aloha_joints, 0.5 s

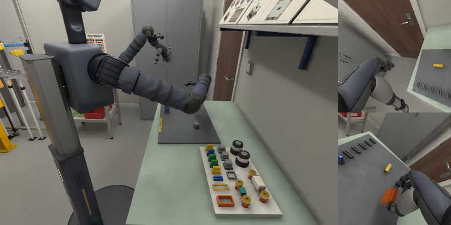R joints 56 39 -53 74 76 -61 -25, 645 -221 95, 0 0 -100, 69 73 0, 21, tips 15 22 124, 15 71 125, 6 45 63, -10 43 56, -22 41 51. L joints 72 10 -38 91 30 -111 41, 615 70 340, 0 0 -100, -100 0 0, 96, tips 15 12 123, 21 -106 124, 4 -106 125, -13 -107 122, -28 -104 102. Torso joints 789. Base. Camera -260 -823 572, 65 61 -45, 69 -73 0
[1.248, 0.178, -0.669, 1.580, 0.524, -1.941, 0.716, 1.00, 0.015, 0.012, 0.123, 0.021, -0.106, 0.124, 0.004, -0.106, 0.125, -0.013, -0.107, 0.122, -0.028, -0.104, 0.102, 0.980, 0.688, -0.925, 1.295, 1.332, -1.071, -0.433, 0.22, 0.015, 0.022, 0.124, 0.015, 0.071, 0.125, 0.006, 0.045, 0.063, -0.010, 0.043, 0.056, -0.022, 0.041, 0.051, 0.789, 0.000, 0.000, 0.000]

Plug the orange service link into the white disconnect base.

[1.248, 0.179, -0.669, 1.581, 0.523, -1.941, 0.716, 1.00, 0.015, 0.012, 0.123, 0.021, -0.106, 0.124, 0.004, -0.106, 0.125, -0.013, -0.107, 0.122, -0.028, -0.104, 0.102, 0.978, 0.682, -0.907, 1.294, 1.324, -1.087, -0.434, 0.06, 0.017, 0.039, 0.121, 0.017, 0.054, 0.121, 0.006, 0.045, 0.063, -0.010, 0.043, 0.056, -0.021, 0.041, 0.052, 0.789, 0.000, 0.000, 0.000]
